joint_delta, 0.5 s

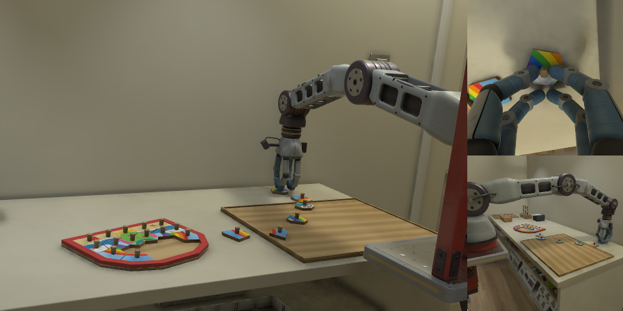R joints 6 75 36 0 68 9, 1054 -80 25, 0 0 -100, 97 -26 0, 11, tips 18 -14 147, 18 13 146, -18 9 146, -18 -8 147. Torso joints 429. Camera -451 1001 478, 84 -50 -20, -49 -87 9

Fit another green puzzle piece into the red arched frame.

R496466532500502482489t500511496i500485494m500485493r500515493
